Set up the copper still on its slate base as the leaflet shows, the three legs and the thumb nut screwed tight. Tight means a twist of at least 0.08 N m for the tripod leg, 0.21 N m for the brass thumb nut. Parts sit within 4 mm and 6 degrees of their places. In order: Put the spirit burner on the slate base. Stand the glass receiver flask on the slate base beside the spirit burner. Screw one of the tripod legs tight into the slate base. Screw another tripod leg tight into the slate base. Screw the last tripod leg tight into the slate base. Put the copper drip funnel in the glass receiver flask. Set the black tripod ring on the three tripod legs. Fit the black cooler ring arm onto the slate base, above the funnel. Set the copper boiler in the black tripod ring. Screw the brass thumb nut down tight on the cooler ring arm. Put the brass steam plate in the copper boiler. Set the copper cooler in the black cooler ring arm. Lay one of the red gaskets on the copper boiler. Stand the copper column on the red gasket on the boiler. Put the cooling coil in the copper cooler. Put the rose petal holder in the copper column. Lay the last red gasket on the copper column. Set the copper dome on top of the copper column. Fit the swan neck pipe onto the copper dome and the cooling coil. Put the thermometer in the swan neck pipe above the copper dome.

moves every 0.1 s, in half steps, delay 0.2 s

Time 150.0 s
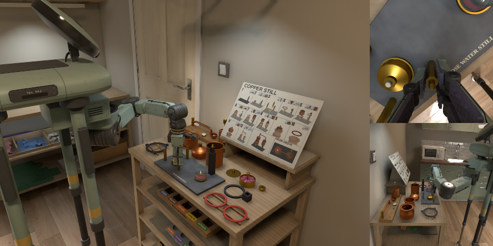C523 R495666527500600499488499401016e431620590

hold
R500500500500498500500
R500498500500484500500
R497500499500462500500
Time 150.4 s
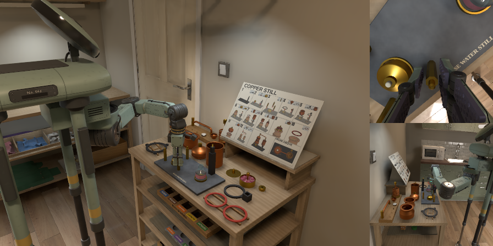C523 R495666527500600499488499401023e431620590

R497500499500434500500
R500502500500410500500e496482501
R500500500498412501500
R500500500498430501486
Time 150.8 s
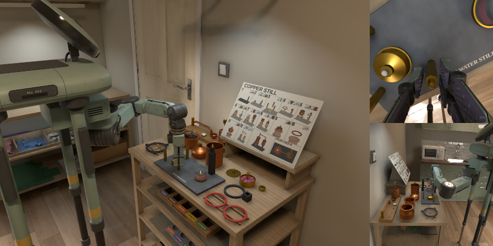C523 R495666526501600499539499408023e431618590

R500500500501458502500
R500500500501482502500
R500500500500496500500
hold
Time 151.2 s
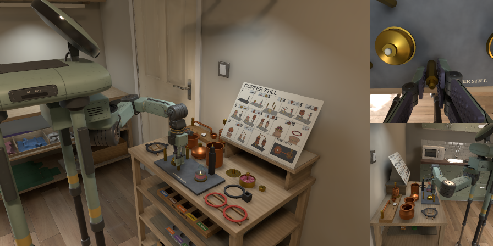C523 R495666526500600499562500422014e431617590

R500500500500502500494
R500500500500502500504
R498500501500512500500
R500500500500526500500
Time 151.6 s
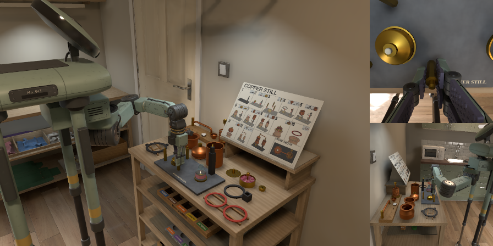C523 R495666526500600499562499421013e431617590

R500500500500546500504e502502499
R500500500500564500500
R500500500500564500500
R498500501500552500500
